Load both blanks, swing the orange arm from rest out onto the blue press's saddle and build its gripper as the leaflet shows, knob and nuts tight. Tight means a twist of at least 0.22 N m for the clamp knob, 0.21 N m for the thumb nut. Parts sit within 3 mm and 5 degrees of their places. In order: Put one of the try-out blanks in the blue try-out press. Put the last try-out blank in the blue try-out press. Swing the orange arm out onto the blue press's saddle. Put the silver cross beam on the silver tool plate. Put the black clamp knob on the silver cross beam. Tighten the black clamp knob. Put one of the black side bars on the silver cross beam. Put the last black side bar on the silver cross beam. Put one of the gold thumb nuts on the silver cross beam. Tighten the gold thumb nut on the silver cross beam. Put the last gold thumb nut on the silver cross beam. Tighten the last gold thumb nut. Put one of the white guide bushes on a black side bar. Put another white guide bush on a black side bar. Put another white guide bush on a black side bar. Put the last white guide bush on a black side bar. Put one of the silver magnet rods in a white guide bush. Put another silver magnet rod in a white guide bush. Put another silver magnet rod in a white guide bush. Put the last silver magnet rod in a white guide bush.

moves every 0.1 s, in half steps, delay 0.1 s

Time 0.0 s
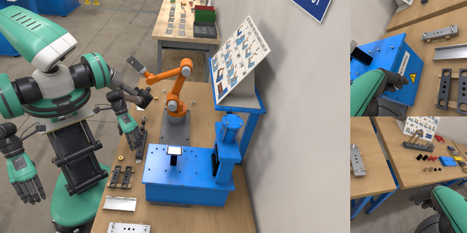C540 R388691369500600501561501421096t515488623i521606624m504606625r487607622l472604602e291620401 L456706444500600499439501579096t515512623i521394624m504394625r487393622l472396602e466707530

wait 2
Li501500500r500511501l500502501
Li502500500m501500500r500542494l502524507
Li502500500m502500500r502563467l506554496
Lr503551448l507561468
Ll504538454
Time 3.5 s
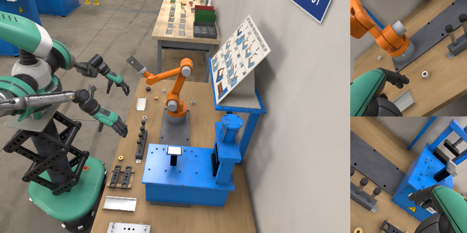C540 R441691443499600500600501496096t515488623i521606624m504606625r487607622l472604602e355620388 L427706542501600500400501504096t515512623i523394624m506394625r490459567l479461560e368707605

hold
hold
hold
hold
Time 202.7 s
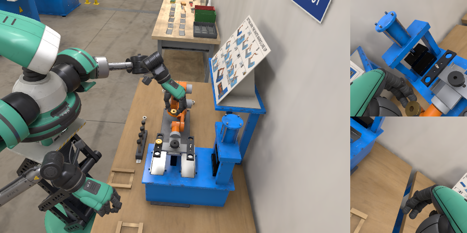C540 R457675343500600501599500485038t515521624i524573625m507573626r490540566l479539560e360658313 L511655438499600500405499532019t516471624i524437626m506438625r490457556l478458551e465647521

L558514413500482497500
L556516414499482498500
L554522418499484498500
L539534444500488497500e507498445
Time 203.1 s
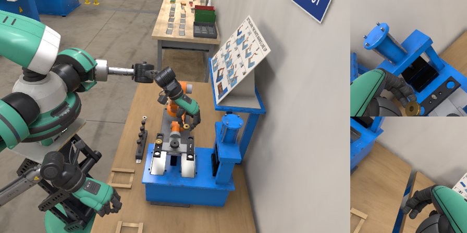C540 R457675343501600501599500485038t515521624i524573625m507573626r490540566l479539560e360658313 L523658419499600500402499520019t516471624i524437626m506438625r490457556l478458551e473646500

L519542471m500509497
L507528492
L502508499
hold
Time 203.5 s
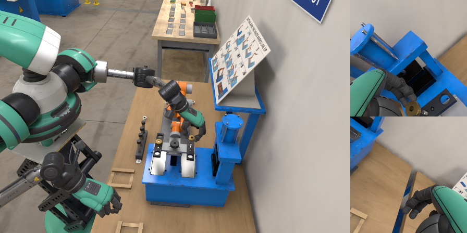C540 R457675343500600501599500485038t515521624i524573625m507573626r490540566l479539560e360658313 L528665413500600500401500516019t515471624i524436626m506437625r490457556l478458551e474647492

hold
hold
hold
hold
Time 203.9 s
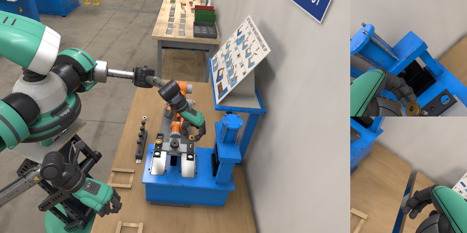C540 R457675343501600501599500485038t515521624i524573625m507573626r490540566l479539560e360658313 L528665413500600500401500516019t515471624i524436626m506437625r490457556l478458551e474647492

L500498500
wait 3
L498516497497500500500
L496530495
L499528498498500501500
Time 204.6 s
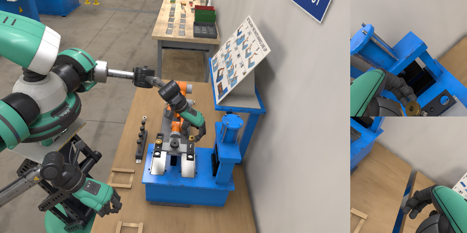C540 R457675343501600501599500485038t515521624i524573625m507573626r490540566l479539560e360658313 L527666413500600499401500516019t515471624i524436626m506437625r490457556l478458551e473648492

L502516503
L504508505
L502506503
L500508500
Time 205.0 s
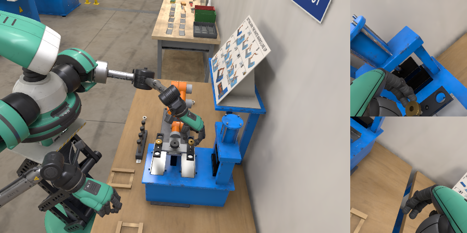C540 R457675343501600501599500485038t515521624i524573625m507573626r490540566l479539560e360658313 L528671413500600499401500516019t515471624i524436626m506437625r490457556l478458551e473650493

L499508498
hold
hold
hold
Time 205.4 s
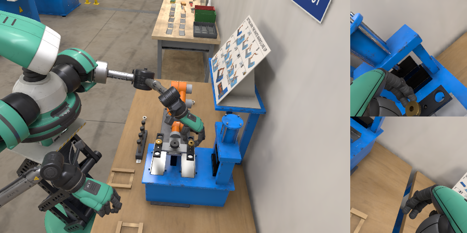C540 R457675343501600501599500485038t515521624i524573625m507573626r490540566l479539560e360658313 L528672413500600499401500516019t515471624i524436626m506437625r490457556l478458551e473651493

L500504500500532500500
L499508498502566499500
L500504500502578499500
L500500500499580498500e496500528
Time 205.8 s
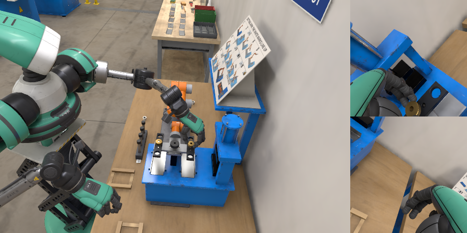C540 R457675343501600501599500485038t515521624i524573625m507573626r490540566l479539560e360658313 L528673413500600500408500539019t515471624i524437626m506438625r490457556l478458551e472652497

L499500498498580501500
L499500498498574501500
L499498498497546500500
hold
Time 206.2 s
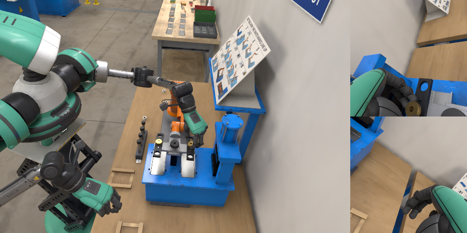C540 R457675343501600501599500485038t515521624i524573625m507573626r490540566l479539560e360658313 L528673413500600500445500583019t515471624i524437626m506438625r490457556l478458551e472652500

L499500498500502500500
hold
Lt501482494i499510496m500507497
L499496498t500494498i500504499m500502499
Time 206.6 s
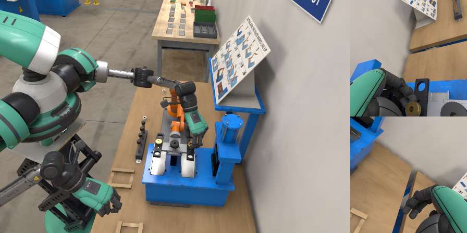C540 R457675343501600501599500485038t515521624i524573625m507573626r490540566l479539560e360658313 L528673413500600500451500587019t515471624i524437626m506438625r490457556l478458551e472653500

Lt500501500i500499500m500499500
L497494500t500501500i499498500m500499500
L500496503t500501500i499498500m500498500
L508498521t500501500i500497500m500498500
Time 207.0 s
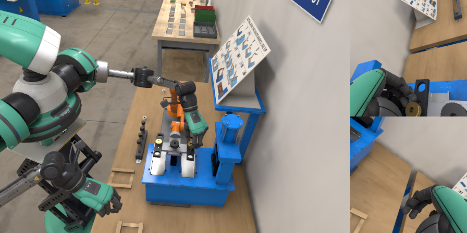C540 R457675343500600501599500485038t515521624i524573625m507573626r490540566l479539560e360658313 L528673412500600500451500587024t515474625i524435626m506436626r490457556l478458551e472653500

L512500536t500505500i500493500m500494500r500501501l500501501
L500500530i499494499m500493500r500502504
L482502513t500503500r500501504l501502505
L473502500i499504498m500498500r500501507l501501504
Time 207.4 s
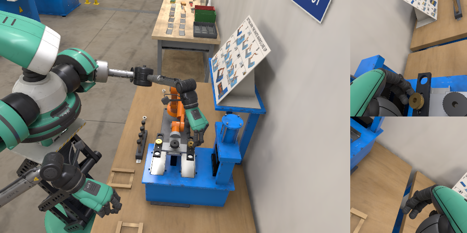C540 R457675343501600501599500485038t515521624i524573625m507573626r490540566l479539560e360658313 L528673417500600499451501587038t515478625i524421626m506429626r490459558l478459552e471653503

L468500491i500508499l501501506
L463500483501502502500i500511498r500501505
L465502479i499511499m501508498r500500502l500501503
L492502469i500505500m501511498r500500501
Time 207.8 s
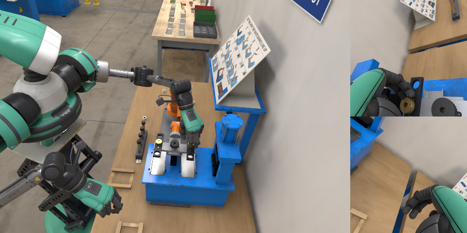C540 R458675343500600501599500485038t515521624i524573625m507573626r490540566l479539560e360658313 L523673414500600499451501587039t515478625i523429625m506421627r490460565l479461558e471654504

L524500462i500500501m500509497l500500501
L538500470i500498501m500502500
L536502488m500498501
L531500505t500499500i500499500m500497501
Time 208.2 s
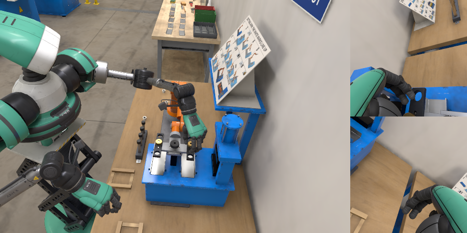C540 R457675343501600501599500485038t515521624i524573625m507573626r490540566l479539560e360658313 L527673408499600500451500587035t517480625i523430625m507431625r490460566l478461559e472653496

L528500514t496495499
L529502523t492493499
L529502529t490491499
L508504538t489488498e496498535
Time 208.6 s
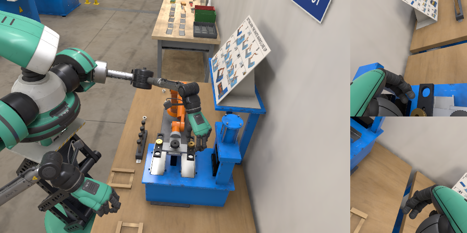C540 R456675343501600501599499485038t515521624i524573625m507573626r490540566l479539560e360658313 L531672411500600500451500587041t519485625i523429625m507429625r490460566l478461559e472652495

L482504543
L468500531t501500500
L464496509
L464498494t503503501
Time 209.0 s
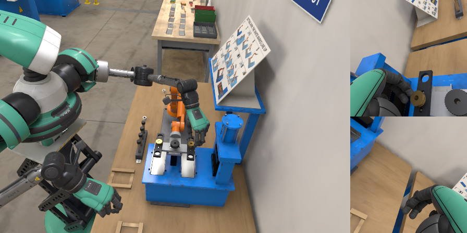C540 R457675343500600501599500485038t515521624i524573625m507573626r490540566l479539560e360658313 L529673417500600499450501587035t512475624i523422626m507429625r490460566l478461559e471652503

L465500486i501510499
L463500483t501501500i500513498
L465500479i500511498m501507498
L492500469i500503500m501510498
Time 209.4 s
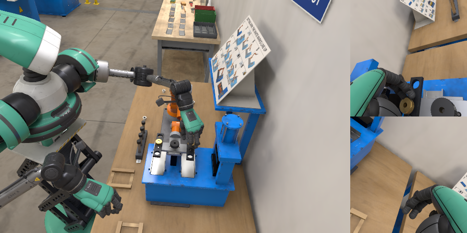C540 R457675343500600501599500485038t515521624i524573625m507573626r490540566l479539560e360658313 L523673414500600499451501587037t515477624i524431625m506421627r490460566l478461559e471653504

L526500461i500498501m500510498
L538500470i500496501m500502500
L535502487m500499500
L530500503m500497501
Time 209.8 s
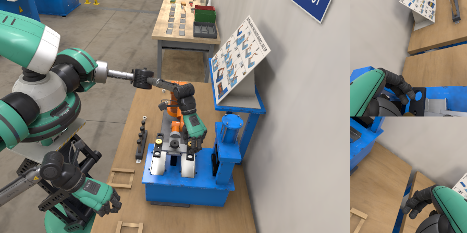C540 R457675343501600501599500485038t515521624i524573625m507573626r490540566l479539560e360658313 L527673408499600500451500587035t517480625i524430625m507431625r490460566l478461559e472652496

L528500514
L531500522t492493499
L531502529t490491499
L508502538t489488499
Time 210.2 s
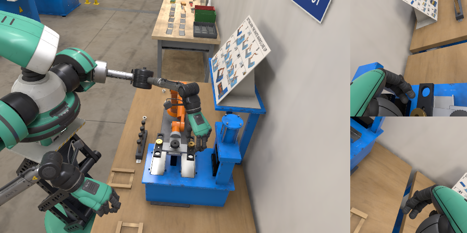C540 R456675343501600501599499485038t515521624i524573625m507573626r490540566l479539560e360658313 L531673411500600500451500587041t519485625i524429625m507429625r490460566l478461559e472652495

L479502543t496492499
L465498530t501500500
L464496509t503503500
L465498493i500506499
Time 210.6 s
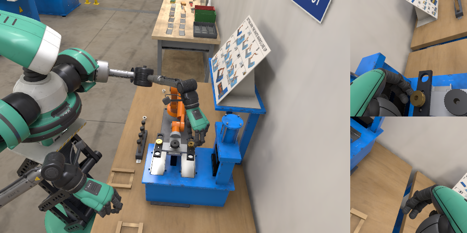C540 R457675343500600501599500485038t515521624i524573625m507573626r490540566l479539560e360658313 L529673417500600499450501587036t513475624i524421626m507429625r490460566l478461559e471653503

L466500488i500511499
L463500483i499513498
L466500480i499511498m501508498e502496496
L493500470i499503500m500511498
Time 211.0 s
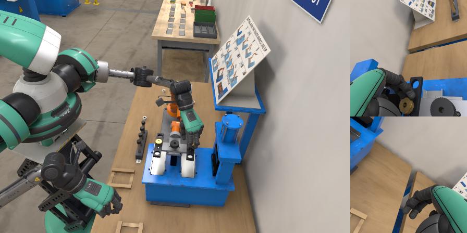C540 R458675343500600501599500485038t515521624i524573625m507573626r490540566l479539560e360658313 L522673414500600499451501587037t514477624i524431625m506421627r490460566l478461559e470654504

L526500461i500497501m500510498
L539500469m500503499
L537502486m500499500
L530500503m500497500
